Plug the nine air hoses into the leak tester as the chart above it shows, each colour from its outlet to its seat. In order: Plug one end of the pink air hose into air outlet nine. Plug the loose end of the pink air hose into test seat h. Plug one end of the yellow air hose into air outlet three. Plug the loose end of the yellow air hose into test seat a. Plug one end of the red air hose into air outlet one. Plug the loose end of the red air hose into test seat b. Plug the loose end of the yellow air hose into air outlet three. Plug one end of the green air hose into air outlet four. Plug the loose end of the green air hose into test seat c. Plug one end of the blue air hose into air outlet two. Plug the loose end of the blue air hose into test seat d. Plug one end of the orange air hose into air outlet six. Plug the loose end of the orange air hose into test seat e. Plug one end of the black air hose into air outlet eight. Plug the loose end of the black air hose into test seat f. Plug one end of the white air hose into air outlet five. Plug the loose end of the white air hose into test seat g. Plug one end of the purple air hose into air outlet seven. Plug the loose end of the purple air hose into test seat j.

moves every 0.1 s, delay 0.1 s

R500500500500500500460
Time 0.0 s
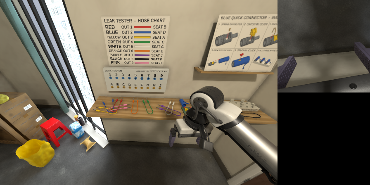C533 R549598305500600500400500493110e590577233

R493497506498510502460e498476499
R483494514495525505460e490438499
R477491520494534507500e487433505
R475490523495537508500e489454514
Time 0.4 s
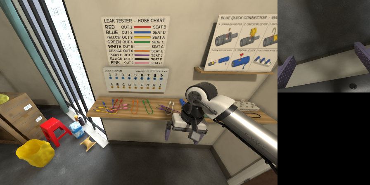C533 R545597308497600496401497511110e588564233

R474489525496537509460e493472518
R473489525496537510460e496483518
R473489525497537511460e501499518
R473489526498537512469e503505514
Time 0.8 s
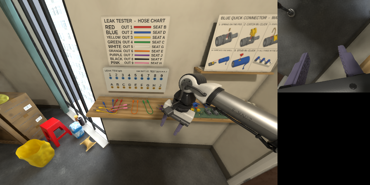C533 R533592319479598495427488567047e584549240

R473489527500536513500e504510512
R473489528501536513500e502505507
R474489529502536514500e498495501
R474488530504535514500e497493499
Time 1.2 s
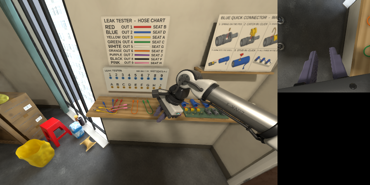C533 R521587331462592511477479595023e585551246

R474487531506535514500e501503502
R475487531507535514500e501503503
R475487531508535514500e500499503
R476487531510534514500e499498508
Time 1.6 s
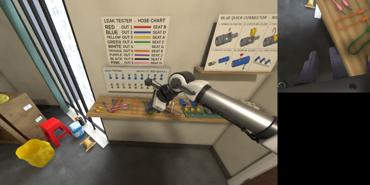C533 R510582344458581540533473590023e585550247

R478487530512533514500e497494511
R480487529512531512500e495488516
R481488527512529511500e494493528
R481488526514528510500e496504543
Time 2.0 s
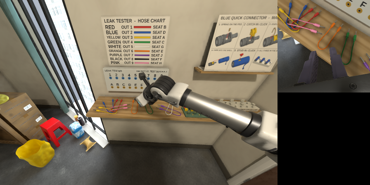C533 R500577357470566569575472559023e583547252

R483487525515528510500e495514557
R485486523515526509500e489515563
R487488520513523508500e482506557
R491491513510516505500e483501540
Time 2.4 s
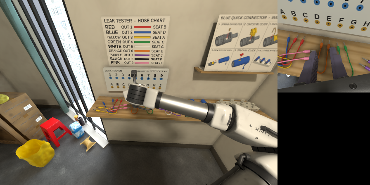C533 R493571367493547588595477520023e580551275

R495494506506509502500e490502523
R499497502503504501500
R500500501
hold
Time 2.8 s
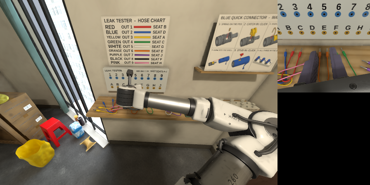C533 R491569370502540592598480506023e575551286

hold
R490511506497513504500e477495534
R479521512495527509500e450489564
R473524514495532510500e436488568
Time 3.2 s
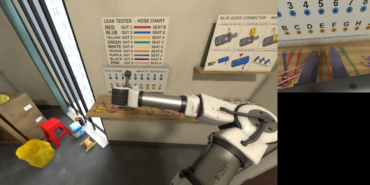C533 R490571371508542590598483499023e571551292

R474523512495533510500
R474523510495533510500
R472525510495533510500e434508543
R471525510495532510500e435498530
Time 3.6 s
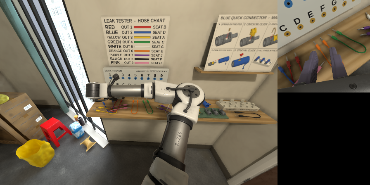C533 R477583377545554571585497448023e543549318

R471524510495532510500e436488518
R471523509495532510500e438490512
R471525509496531510500e441499510
R473531511497530507500e442508509
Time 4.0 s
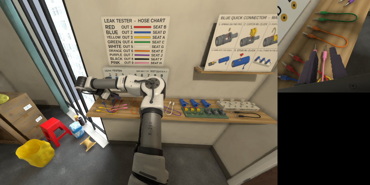C533 R466593381563565543556501417023e515547328

R478535513498528503500e441516508
R490537515500521495500e449521505
R502536516502512488500e459523503
R508528513502504488500e474518502
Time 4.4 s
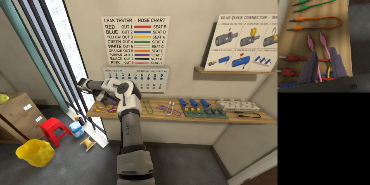C533 R457609387575565512515500401023e490553330

R508518508501500490500e485513501
R505509504
R501503502
hold
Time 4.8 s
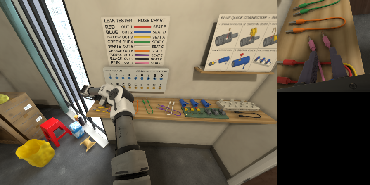C533 R459616390582556511513500401023e481559331

hold
R510506499498494508500
R519511497497488516500
R523511496497487518500
R519511496497489515500
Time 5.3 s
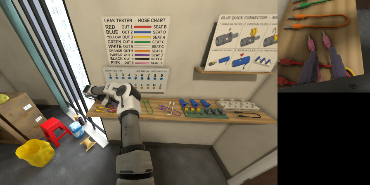C533 R462618390577563515520499402023e492554331

R515511499497493509500
R513510502498497504500
R512510504
R511508503500500501477
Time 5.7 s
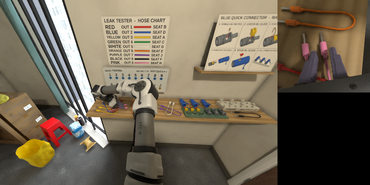C533 R470623389561576522534500406023e507551330

R506504502
R502501501
hold
hold
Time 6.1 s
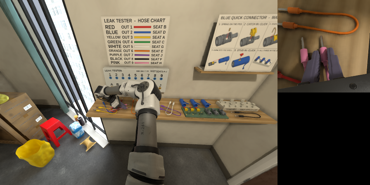C533 R473625390560577522534500406013e510551330

hold
R500498500
R500485502
R499471504
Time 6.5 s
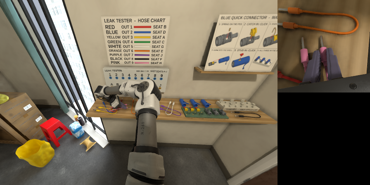C533 R473624390560577522534500406012e510551330

R499463505500499499500
R499461505
R499459506501498498500
R498456508502496497500
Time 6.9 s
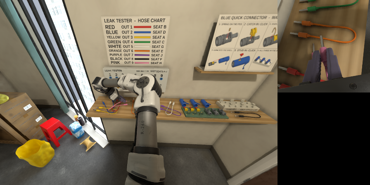C533 R473608392561576523535500406012e509545327

R497453509502494496500e496486493
R497452509502494496500e498490495
R498452509502494496500e496487493
R498452508503493496500e495485492
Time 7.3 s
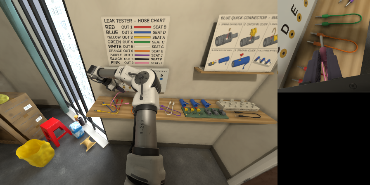C533 R472588396562572530543501410012e507539325

R497451508503493495500e495490494
R497451509502493495500e495496498
R497452510502493495500e494498499
R498453510503493496500e493498500
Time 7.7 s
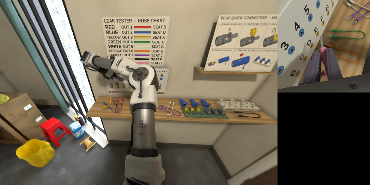C533 R471569399563567538551501414012e505534322

R498458509503494496500e493498499
R498466507502495496500e492498499
R498478505e493499499
R499488503501498499500e497500500
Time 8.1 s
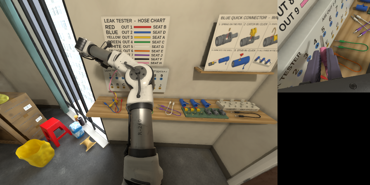C533 R470549403563562546559500419012e502533322

R500495501
hold
hold
hold
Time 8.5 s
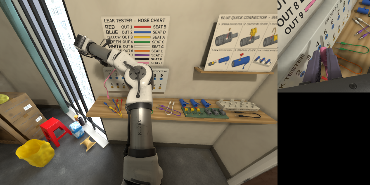C533 R469547404563561547560500420012e501533321

hold
hold
hold
hold
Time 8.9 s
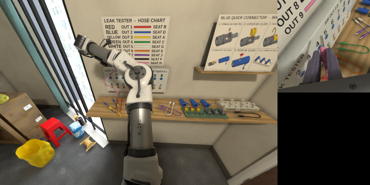C533 R469547404563561547560500420012e501533321

hold
hold
hold
hold
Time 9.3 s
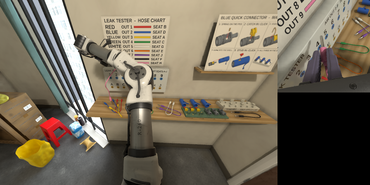C533 R469547404563561547560500420012e501533321

hold
hold
hold
hold
